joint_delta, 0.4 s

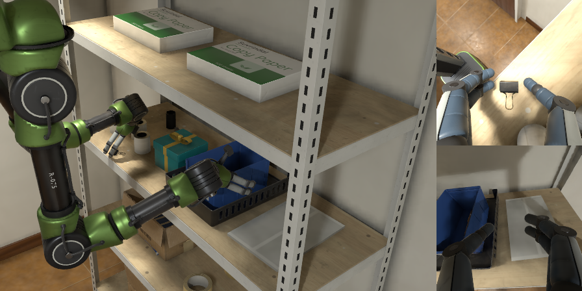R joints 17 -5 118 56 -76 55, 591 -246 1131, 85 1 -53, 1 -100 -1, 52, tips 0 -35 146, 12 34 147, -12 34 147. L joints 5 14 82 -40 -80 -156, 515 377 969, -40 31 -86, 76 63 -12, 49, tips 0 33 145, 12 -33 147, -12 -33 147. Torso joints 788. Camera -239 -1150 1933, 55 67 -49, 78 -62 3

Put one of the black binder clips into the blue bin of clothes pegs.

R500501500499500501500t500500500i500500500m500500500 L499502500504495497478t500488500i500512500m500512500
